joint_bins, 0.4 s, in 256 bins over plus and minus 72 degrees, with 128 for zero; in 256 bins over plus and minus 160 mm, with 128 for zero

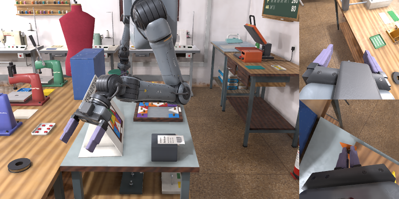R joints -3 86 -77 52 -8 15 -36, 87 -876 908, 4 -31 -95, -87 -48 13, 11. L joints -24 -5 41 134 0 -64 16, 306 563 1095, 49 59 -64, 77 -64 0, 94. Torso joints 597. Base. Camera 202 1301 1489, -14 -93 -34, -99 15 0

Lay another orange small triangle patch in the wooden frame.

118 149 120 176 150 106 120 0 128 128 128 128 128 128 128 255 128 128 128 128
